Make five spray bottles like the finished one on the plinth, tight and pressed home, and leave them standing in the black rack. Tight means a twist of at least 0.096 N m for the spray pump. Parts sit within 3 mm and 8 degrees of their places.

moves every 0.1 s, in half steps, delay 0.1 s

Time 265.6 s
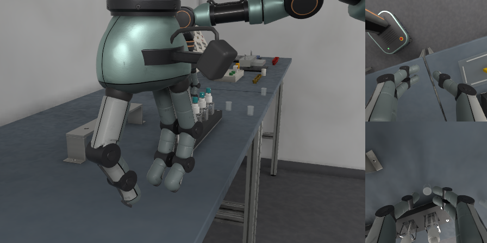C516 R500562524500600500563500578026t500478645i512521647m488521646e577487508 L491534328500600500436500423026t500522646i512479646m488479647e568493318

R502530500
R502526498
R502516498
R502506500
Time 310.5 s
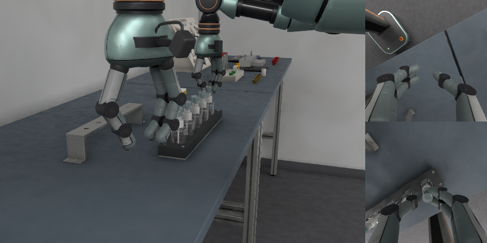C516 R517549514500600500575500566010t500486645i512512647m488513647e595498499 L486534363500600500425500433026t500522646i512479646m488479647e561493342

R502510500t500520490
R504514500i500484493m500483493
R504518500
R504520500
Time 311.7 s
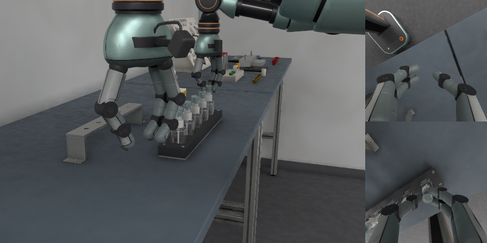C516 R517549514500600500575500566009t500487645i512511646m488513646e595498499 L486534363500600500425500433026t500522646i512479646m488479647e561493342

hold
R502498500m500488495
hold
hold
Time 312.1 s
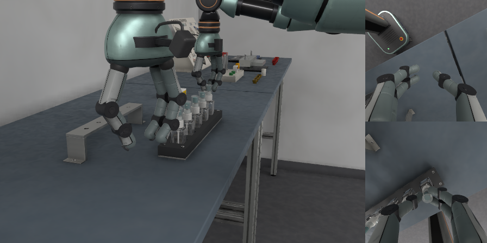C516 R517548514500600500575500566009t500486645i512512646m488513647e595498499 L486534363500600500425500433026t500522646i512479646m488479647e561493342

hold
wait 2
R504498502
hold
hold
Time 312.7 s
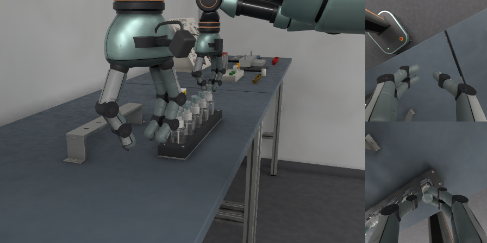C516 R517548514500600500575500566009t500486645i512512646m488513647e595498499 L486534363500600500425500433026t500522646i512479646m488479647e561493342

hold
hold
R502504500t500508497i500494498m500494498
R502510500t500499500i500499500m500499500
Rt500498500i500501500m500501500
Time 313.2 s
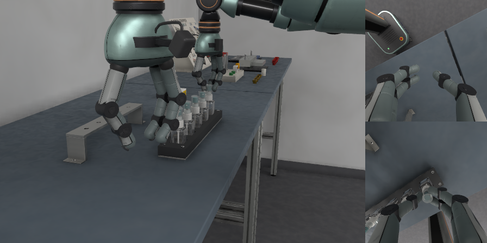C516 R517549514500600500575500566010t500486645i512512647m488514647e595498499 L486534363500600500425500433026t500522646i512479646m488479647e561493342

Rt500498500i500503500m500503500
R502500498t500497500i500504500m500504500
Rt500494500i500508500m500507500
Rt500494500i500508500
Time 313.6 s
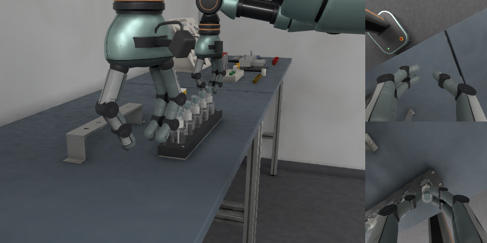C516 R517550514500600500575500566017t500482645i512515647m488517647e595498499 L486534363500600500425500433026t500522646i512479646m488479647e561493342

Rt500497500i500505500m500503500
hold
R502492500t500492500i500508500m500508500
R502484500t500488500i500512500m500512500
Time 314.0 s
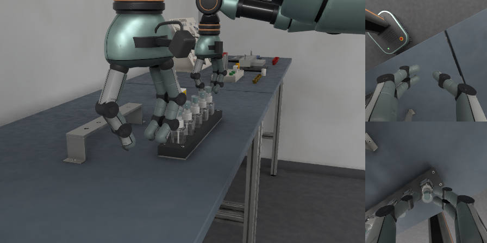C516 R517550514500600500575500566026t500478645i512521647m488521647e595498499 L486534363500600500425500433026t500522646i512479646m488479647e561493342

R504468500
R506450499
R531444487
R563448471
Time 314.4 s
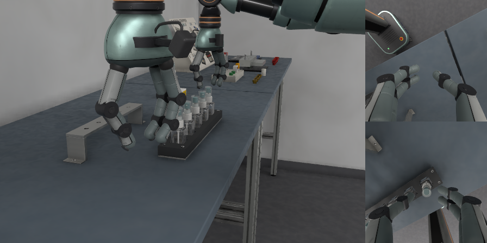C516 R517543513500600500575500566049t500467645i512532647m488532647e595498500 L486534363500600500425500433026t500522646i512479646m488479647e561493342

R588456458
R601462451
R603472451
R596482454
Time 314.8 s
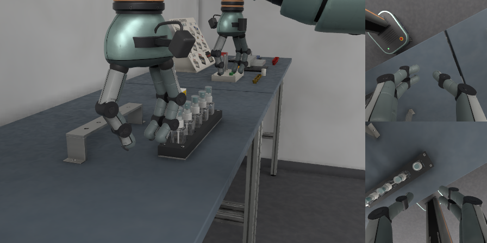C516 R534534506499600501575500566050t500466645i512533647m488533647e610498496 L486534363500600500425500433026t500522646i512479646m488479647e561493342

R571496466
R546506478
R521508490
R508504497
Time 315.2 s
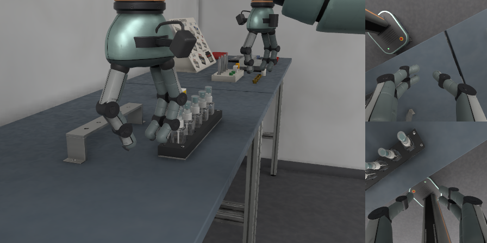C516 R549532498499600500575500566050t500466645i512533647m488533647e625495487 L486534362500600500425500433026t500522646i512479646m488479647e561493342

hold
hold
L504498500
hold
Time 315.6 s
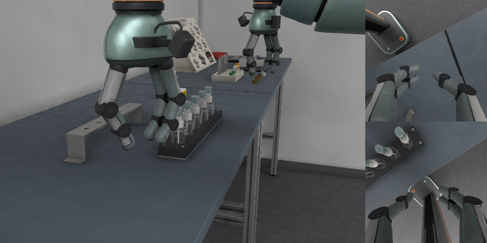C516 R550533498500600500575500566050t500466645i512533647m488533647e626495486 L486534363500600500425500433026t500522646i512479646m488479647e561493342

hold
hold
hold
hold
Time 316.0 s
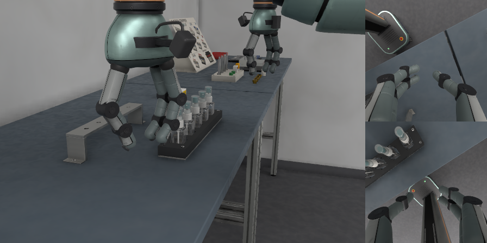C516 R550533498500600500575500566050t500466645i512533647m488533647e626495486 L486534363500600500425500433026t500522646i512479646m488479647e561493342

hold
hold
hold
hold
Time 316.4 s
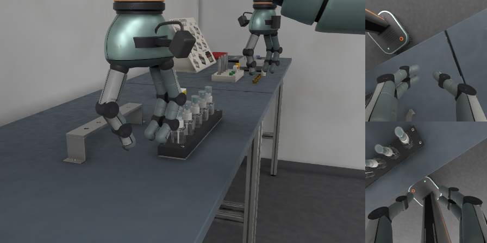C516 R550533498500600500575500566050t500466645i512533647m488533647e626495486 L486534363500600500425500433026t500522646i512479646m488479647e561493342

done
